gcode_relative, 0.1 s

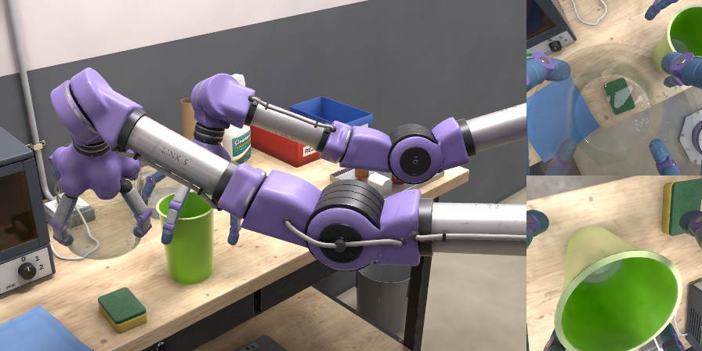R 808 -17 1031, 21 23 -95, 98 2 22, 188, tips 0 -104 179, 104 0 179, 0 103 179, -103 0 179. L 864 191 1170, 30 -41 -86, -26 -90 34, 147, tips 0 81 178, 74 -4 178, 2 -85 179, -83 -1 179. Camera 260 1030 1709, 30 -84 -44, -94 -33 -1

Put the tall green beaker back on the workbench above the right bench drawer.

T1 G91 G1 X0.0 Y0.0 Z0.0 A0.0 B0.0 C0.0 S182.1
T1 M100 (thumb) 0.0 1.6 0.0
T1 M100 (index) -1.7 0.0 0.0
T1 M100 (middle) 0.0 -1.2 0.1
T2 G91 G1 X0.0 Y0.0 Z0.0 A0.0 B0.0 C0.0 S132.1
